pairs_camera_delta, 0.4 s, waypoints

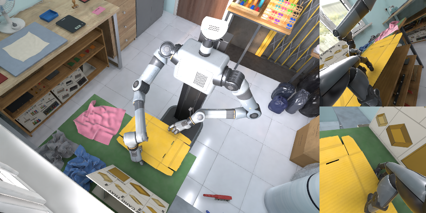R -119 318 1288, 17 17 97, 1 98 -18, 28, tips 17 16 108, 27 77 109, 6 43 75, -13 40 67. L 105 176 1415, -36 60 72, 85 -10 51, 34, tips 17 -12 112, 27 -83 115, 6 -44 75, -13 -40 67. Base. Camera 1274, 8 -53 -84

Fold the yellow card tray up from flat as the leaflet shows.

R: position x=+1 y=+0 z=+1 rotation rx=+0.0 ry=+0.0 rz=+0.0 grip=-1 thumb thumb_x=+0 thumb_y=+0 thumb_z=+0 index index_x=+0 index_y=-1 index_z=+0 middle middle_x=+0 middle_y=+1 middle_z=+0 ring ring_x=+0 ring_y=+0 ring_z=+0 | L: position x=-20 y=+14 z=-48 rotation rx=+0.0 ry=+11.2 rz=+6.0 grip=+34 thumb thumb_x=+0 thumb_y=+25 thumb_z=+9 index index_x=+2 index_y=-22 index_z=+8 middle middle_x=+0 middle_y=+0 middle_z=+0 ring ring_x=+0 ring_y=+0 ring_z=+0 | base forward=+0 left=+0 turn_left=+0.0
